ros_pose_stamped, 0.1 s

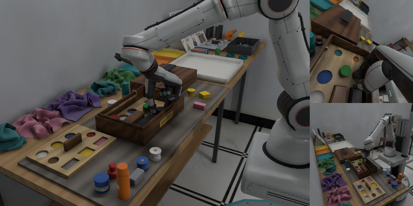R 528 50 58, 0 0 -100, -36 -93 0, 23, tips 22 35 177, 21 97 178, 9 63 92, -14 60 82, -32 58 75. Camera 150 904 536, 38 -81 -44, -90 -43 1
pose: {position: {x: 0.5277, y: 0.0496, z: 0.0581}, orientation: {x: -0.983, y: 0.183, z: 0.000, w: 0.001}}
gripper: {position: 0.0232}
thumb: {thumb_x: 0.0216, thumb_y: 0.0355, thumb_z: 0.1766}
index: {index_x: 0.0214, index_y: 0.0970, index_z: 0.1780}
middle: {middle_x: 0.0094, middle_y: 0.0631, middle_z: 0.0921}
ring: {ring_x: -0.0141, ring_y: 0.0603, ring_z: 0.0819}
little: {little_x: -0.0319, little_y: 0.0584, little_z: 0.0745}

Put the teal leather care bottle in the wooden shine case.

pose: {position: {x: 0.5277, y: 0.0496, z: 0.0580}, orientation: {x: -0.983, y: 0.183, z: 0.000, w: 0.001}}
thumb: {thumb_x: 0.0216, thumb_y: 0.0352, thumb_z: 0.1767}
index: {index_x: 0.0214, index_y: 0.0979, index_z: 0.1780}
middle: {middle_x: 0.0094, middle_y: 0.0601, middle_z: 0.0991}
ring: {ring_x: -0.0141, ring_y: 0.0553, ring_z: 0.0879}
little: {little_x: -0.0309, little_y: 0.0574, little_z: 0.0795}
